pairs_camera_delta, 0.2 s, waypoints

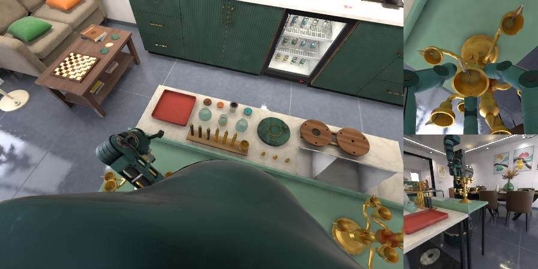R -230 82 708, -1 45 89, -13 89 -44, 40, tips 0 -29 152, 24 14 152, -25 14 152. Base. Camera 1719, 0 -46 -89

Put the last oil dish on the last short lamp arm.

position x=+2 y=-1 z=+1 grip=-15 thumb thumb_x=+0 thumb_y=+10 thumb_z=-3 index index_x=-15 index_y=-6 index_z=-6 middle middle_x=+18 middle_y=-8 middle_z=-8 | base forward=+0 left=+0 turn_left=+0.0
